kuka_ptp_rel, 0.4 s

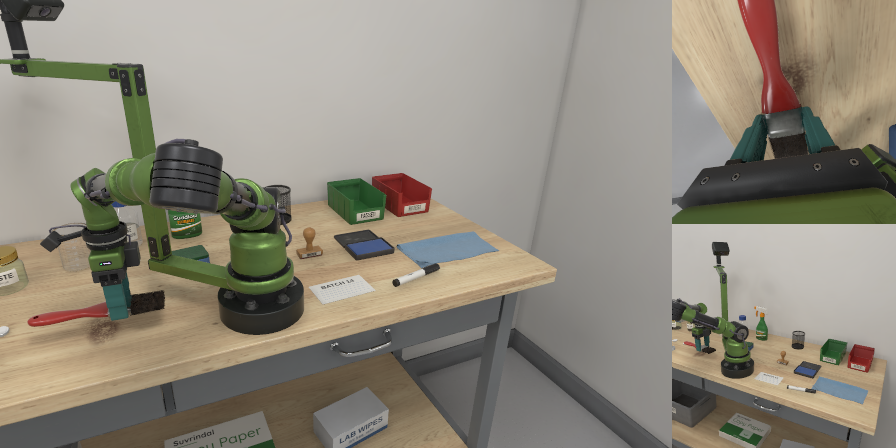R joints -23 -62 85 140 43 86 89, -159 200 59, 0 0 -100, 76 65 0, 50. Camera -656 -421 521, 85 34 -40, 37 -93 1

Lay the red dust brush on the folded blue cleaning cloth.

PTP_REL {A1 -2.24, A2 1.53, A3 -3.65, A4 -0.80, A5 -4.44, A6 1.71, A7 1.64}
GRIP(40.2)
